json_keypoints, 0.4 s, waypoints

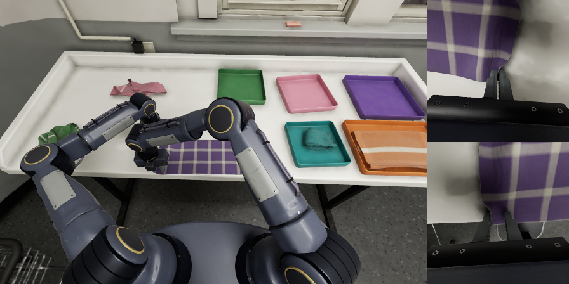R 400 220 14, 0 -3 -100, 3 -100 3, 24. L 534 225 21, 0 -9 -100, -3 100 -9, 2. Base. Head 0 56. Camera 44 2 745, 56 0 -83, 0 -100 0
{"right": {"points": [399.8, 224.5, 134.0, 398.9, 242.3, 13.3, 400.4, 198.6, 14.8]}, "left": {"points": [533.6, 234.9, 140.2, 533.5, 235.7, 19.7, 534.3, 213.3, 21.6]}, "base": [0.0, 0.0, 0.000], "head": [0.001, 0.979]}

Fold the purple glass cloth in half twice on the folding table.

{"right": {"points": [399.2, 221.4, 130.2, 398.4, 232.5, 9.5, 399.5, 198.9, 11.1]}, "left": {"points": [534.2, 233.5, 139.8, 533.5, 235.4, 19.4, 534.2, 214.1, 20.9]}, "base": [0.1, -0.1, 0.000], "head": [-0.014, 0.972]}
